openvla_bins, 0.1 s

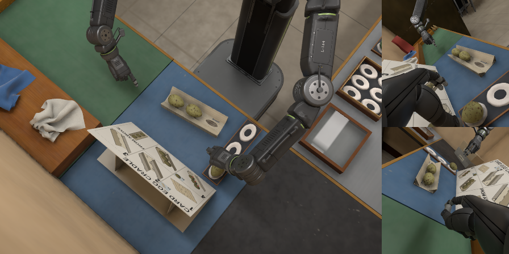R -244 -191 1458, -1 31 95, 59 77 -25, 0, tips 27 66 79, 24 92 102, 5 34 54, -8 32 49, -18 31 46. L 102 110 1295, -1 31 95, 77 61 -19, 64, tips 13 -1 105, 20 -77 105, 5 -77 105, -9 -34 56, -18 -32 50. Base. Camera 1419, 1 -31 -95

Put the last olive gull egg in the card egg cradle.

128 128 128 128 128 128 0 128 128 128 128 128 128 128 128 128 128 128 128 128 128 128 128 131 134 128 128 128 202 128 128 128 128 128 128 128 128 128 128 128 128 128 128 128 128 128 128
